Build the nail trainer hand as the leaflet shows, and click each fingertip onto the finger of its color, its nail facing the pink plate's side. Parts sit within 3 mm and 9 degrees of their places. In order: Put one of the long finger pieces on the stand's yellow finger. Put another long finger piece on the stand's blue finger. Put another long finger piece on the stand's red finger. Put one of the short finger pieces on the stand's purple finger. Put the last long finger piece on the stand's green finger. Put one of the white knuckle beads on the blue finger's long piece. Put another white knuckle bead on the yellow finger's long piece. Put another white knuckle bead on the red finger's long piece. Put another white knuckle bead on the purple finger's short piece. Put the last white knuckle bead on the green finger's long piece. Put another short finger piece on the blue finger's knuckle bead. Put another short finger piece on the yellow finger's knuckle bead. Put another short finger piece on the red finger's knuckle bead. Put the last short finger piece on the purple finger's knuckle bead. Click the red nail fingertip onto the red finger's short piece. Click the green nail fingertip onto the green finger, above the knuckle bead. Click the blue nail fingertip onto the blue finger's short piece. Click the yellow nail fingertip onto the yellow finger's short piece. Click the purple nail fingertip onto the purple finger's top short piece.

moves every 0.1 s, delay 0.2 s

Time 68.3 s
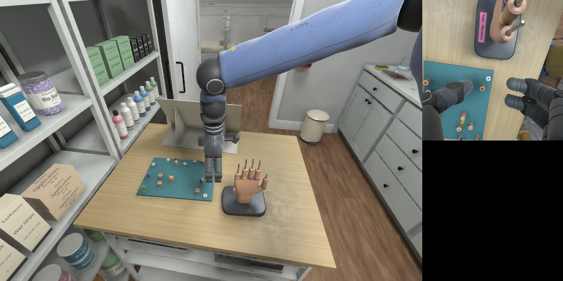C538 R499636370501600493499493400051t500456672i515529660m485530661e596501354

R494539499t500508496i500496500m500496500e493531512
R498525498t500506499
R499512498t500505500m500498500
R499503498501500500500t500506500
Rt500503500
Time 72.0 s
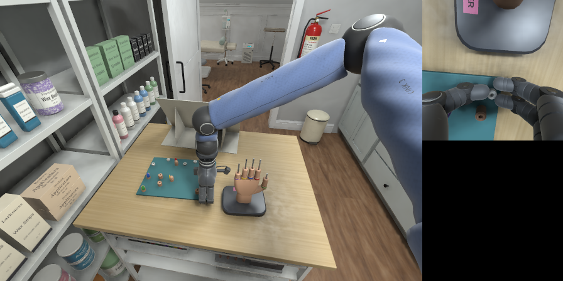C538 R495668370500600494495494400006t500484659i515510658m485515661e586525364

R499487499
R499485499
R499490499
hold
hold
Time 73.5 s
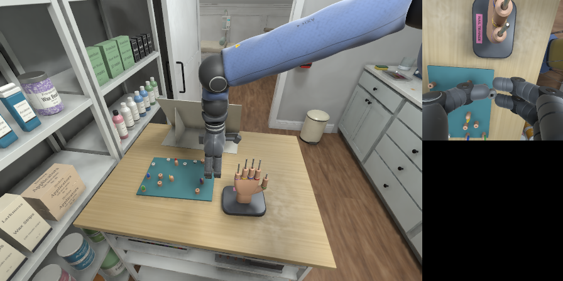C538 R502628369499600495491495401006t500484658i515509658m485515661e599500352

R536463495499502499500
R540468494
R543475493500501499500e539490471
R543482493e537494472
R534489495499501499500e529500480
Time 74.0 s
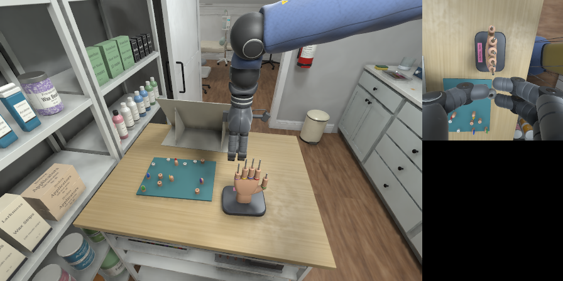C538 R522607367499600494488494401006t500483659i515509658m485514661e618489337

R523494496e520502487
R511498498
hold
hold
hold
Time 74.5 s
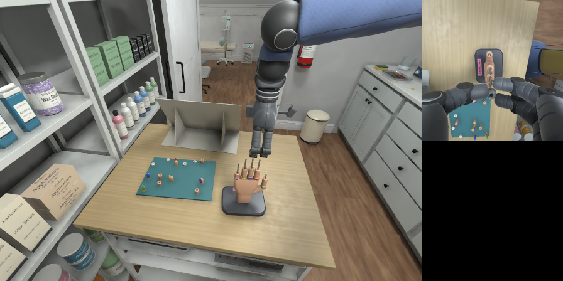C538 R535603366499600494487494401006t500483659i515509658m485514661e631487327

hold
hold
hold
R499498498
hold
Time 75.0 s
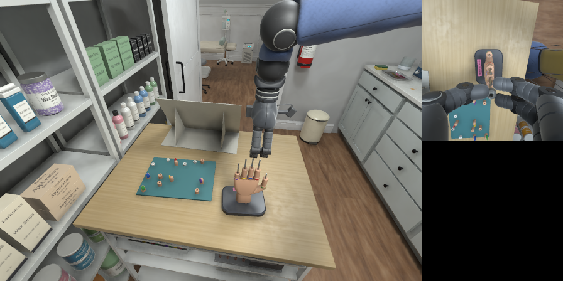C538 R536603366499600494487494401006t500483659i515509658m485514661e631487327

hold
hold
R499508499503500501500
R500516499505500502500
R500514498
R499508498501500501500
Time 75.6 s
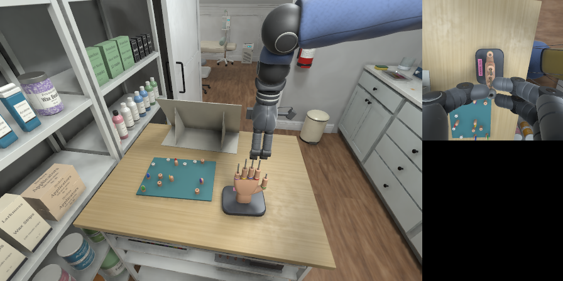C538 R536606366498600496487496401006t500483659i515509658m485514661e632488327

R498504499
R498503499
R499503498
R500504498
R499508499
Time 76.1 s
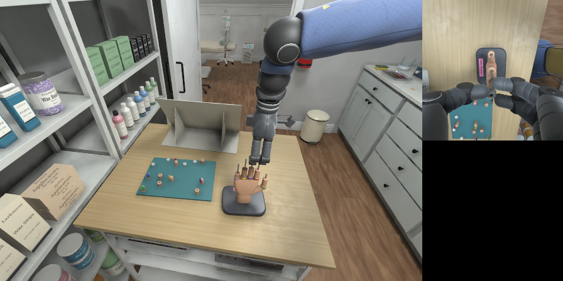C538 R536610366497600498487498401006t500483659i515509658m485514661e634492328

R499513499e500507504
R498515499
R498515498
R499512498
R499508499
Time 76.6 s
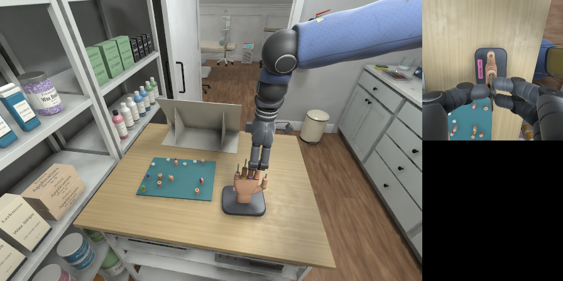C538 R536617365497600498487497401006t500483659i515509658m485514661e634494330

R499503499
hold
hold
R499499499t500502499m500497499
Rt500501500m500499500
Rt500498500i500502500m500502500
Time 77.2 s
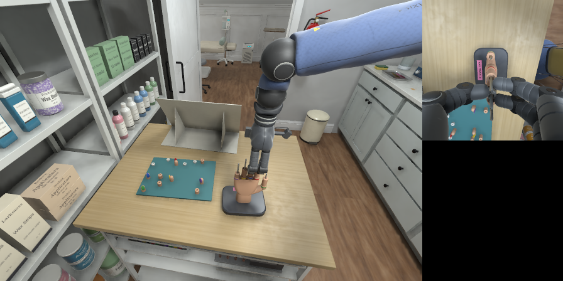C538 R536620365497600498487498401006t500483659i515509658m485514661e634497332

Rt500497500i500503500m500503500
Rt500495500i500505500m500505500
Rt500494500i500509501m500507500
Rt500496499i500509501
Rm500503499
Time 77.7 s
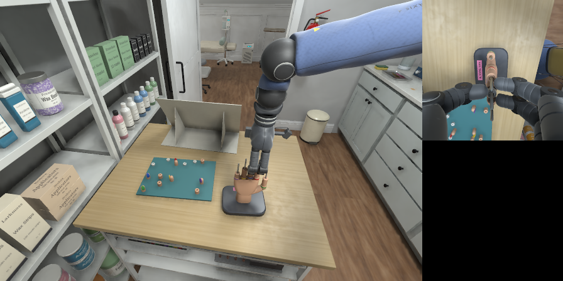C538 R536620365497600498487498401012t500480659i515512658m485517661e634497332

hold
hold
R499493499t500501500
R499483498
R498473499e502487491
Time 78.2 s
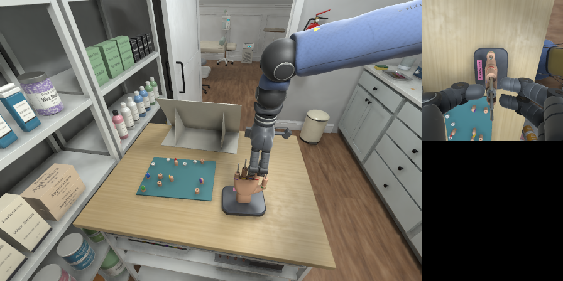C538 R536620365497600498487498401022t500476658i515521660m485522660e634497332

R495466502e498482490
R488470509
R479482518
R469498528
R462513535
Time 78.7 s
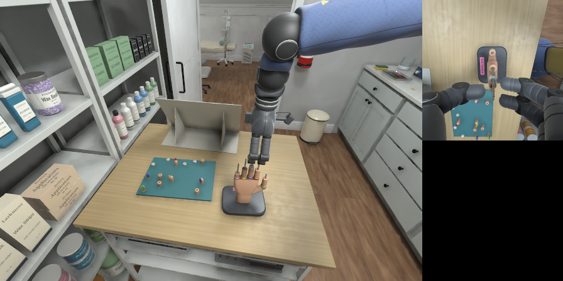C538 R533607367497600498487498401021t500477658i515521660m485522660e632489329

R458524538500499499500e453512535
R456529538500499499500e450515535
R457532536500499500500e451521534
R459536534500499500500e454525531
R461538533500499500500
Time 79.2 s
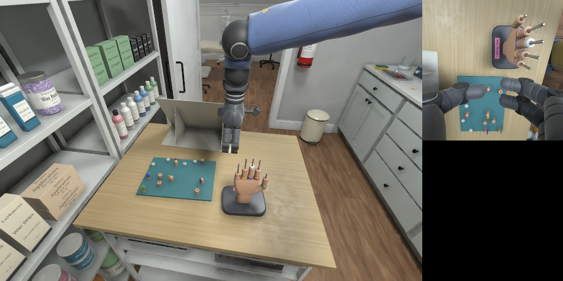C538 R513615386498600496488496401021t500477658i515521660m485522660e608492345

R461539533501499500500
R462539533501499500500
R462540533501499500500
R465540531e453533518
R470540528e457532514
